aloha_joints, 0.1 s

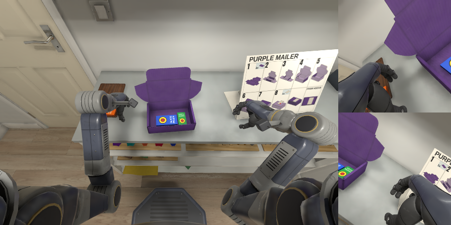R joints 24 11 14 125 36 -101 -24, 407 -281 934, 15 20 -97, 98 11 17, 42, tips 15 18 124, 24 75 126, 7 75 126, -10 41 66, -21 39 60. L joints -1 16 2 115 0 -94 -1, 469 199 895, 0 0 -100, -100 0 0, 64, tips 15 -7 125, 24 -86 126, 6 -86 125, -10 -41 64, -22 -40 59. Torso joints 565. Base. Head 0 55. Camera 104 0 1415, 57 0 -82, 0 -100 0
[-0.020, 0.274, 0.041, 2.015, 0.003, -1.644, -0.022, 0.67, 0.015, -0.007, 0.125, 0.024, -0.086, 0.126, 0.006, -0.086, 0.125, -0.010, -0.041, 0.064, -0.022, -0.040, 0.059, 0.421, 0.185, 0.237, 2.176, 0.630, -1.762, -0.416, 0.44, 0.015, 0.018, 0.124, 0.024, 0.075, 0.126, 0.007, 0.075, 0.126, -0.010, 0.041, 0.066, -0.021, 0.039, 0.060, 0.565, 0.000, 0.000, 0.000, 0.001, 0.962]

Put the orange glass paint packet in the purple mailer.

[0.085, 0.317, 0.105, 1.908, 0.095, -1.591, -0.180, 0.67, 0.015, -0.006, 0.125, 0.024, -0.086, 0.126, 0.006, -0.086, 0.126, -0.010, -0.041, 0.066, -0.021, -0.040, 0.059, 0.420, 0.185, 0.236, 2.177, 0.629, -1.762, -0.416, 0.44, 0.015, 0.018, 0.124, 0.024, 0.075, 0.126, 0.007, 0.075, 0.126, -0.010, 0.041, 0.065, -0.021, 0.039, 0.059, 0.565, 0.000, 0.000, 0.000, 0.001, 0.961]
